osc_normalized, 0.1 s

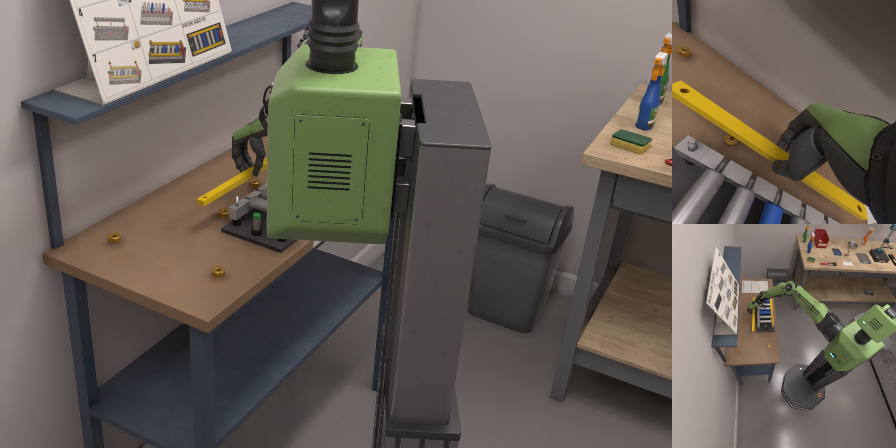R 245 -729 93, -5 2 -100, 88 -47 -5, 16, tips 15 30 124, 22 61 125, 4 61 125, -12 60 121. Base. Camera 33 1069 964, 0 -87 -49, -100 -3 5

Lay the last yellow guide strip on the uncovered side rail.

[-0.076, -0.050, 0.049, 0.024, 0.015, 0.014, 0.97, 0.000, 0.000, 0.000, 0.000, 0.000, 0.000, 0.000, 0.000, 0.000, 0.000, 0.000, 0.000, 0.000, 0.000, 0.000]
